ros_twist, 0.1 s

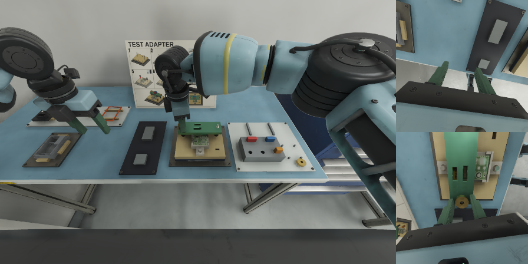R 523 59 953, 0 0 -100, -97 -24 0, 37. L 455 314 1002, 0 0 -100, 1 -100 0, 62. Base. Head 0 50. Camera 192 0 1303, 64 0 -77, 0 -100 0

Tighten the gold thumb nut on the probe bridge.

right_twist: {linear: {x: 0.000, y: 0.003, z: 0.000}, angular: {x: 0.00, y: 0.01, z: 2.06}}
right_gripper: {position: 0.037}
left_twist: {linear: {x: 0.000, y: 0.000, z: 0.000}, angular: {x: 0.00, y: 0.00, z: 0.00}}
left_gripper: {position: 0.062}
cmd_vel: {linear: {x: 0.000, y: 0.000}, angular: {z: 0.00}}
head: {pan: 0.00, tilt: 0.00}
